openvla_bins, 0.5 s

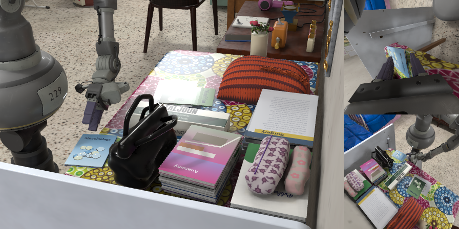R -264 30 1382, -20 89 -40, 18 43 88, 45. Camera 769, -4 -85 -52

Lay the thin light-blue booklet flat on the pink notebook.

121 155 113 128 128 128 87
